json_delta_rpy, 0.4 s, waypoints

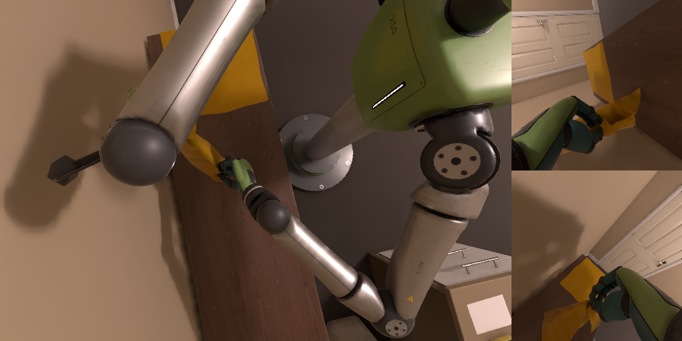R 581 59 437, 1 0 -100, 19 -98 0, 0, tips 16 46 122, 23 54 124, 5 52 124, -10 43 56, -22 42 51. L 521 149 202, 83 -19 -53, 34 92 19, 0, tips 16 -44 121, 23 -55 124, 5 -55 123, -10 -43 56, -22 -42 51. Camera 427 224 885, -1 -10 -100, -99 17 -1

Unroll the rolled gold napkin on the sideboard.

{"right": {"position": {"x": 0.2, "y": -0.1, "z": 0.0}, "thumb": {"thumb_x": 0.7, "thumb_y": 7.9, "thumb_z": -3.0}, "index": {"index_x": -1.0, "index_y": -4.1, "index_z": -1.8}, "middle": {"middle_x": -0.1, "middle_y": -4.1, "middle_z": -2.1}, "ring": {"ring_x": -0.9, "ring_y": -0.1, "ring_z": 0.3}, "little": {"little_x": 0.5, "little_y": -0.8, "little_z": 0.3}}, "left": {"position": {"x": 22.8, "y": -34.8, "z": -21.2}, "thumb": {"thumb_x": 1.1, "thumb_y": -8.0, "thumb_z": -3.1}, "index": {"index_x": -1.0, "index_y": 5.7, "index_z": -2.3}, "middle": {"middle_x": -0.1, "middle_y": 3.6, "middle_z": -1.8}, "ring": {"ring_x": -0.1, "ring_y": 0.1, "ring_z": 0.0}, "little": {"little_x": 0.3, "little_y": 0.0, "little_z": 0.0}}}
